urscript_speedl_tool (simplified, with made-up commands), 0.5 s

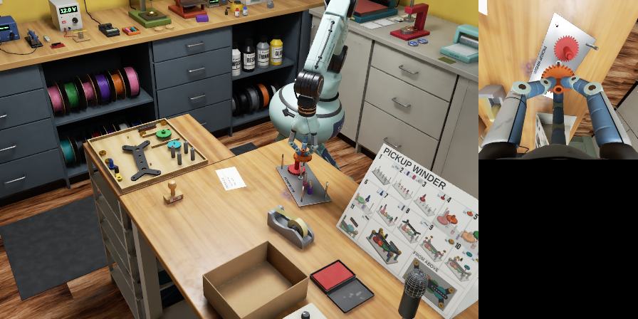R 225 892 1371, 0 100 1, 98 0 22, 10, tips 0 -12 146, 10 6 146, -13 8 146. Base. Camera 1824, 0 56 83, 100 -1 0

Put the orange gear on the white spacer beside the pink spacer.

speedl(in_tool([0.002, 0.002, 0.030, 0.00, 0.00, 0.00]), a=5)
rq_move(255)
set_thumb([0.000, 0.000, 0.000])
set_index([0.000, 0.002, 0.001])
set_middle([0.001, 0.001, -0.002])
set_base([0.000, 0.000, 0.000])
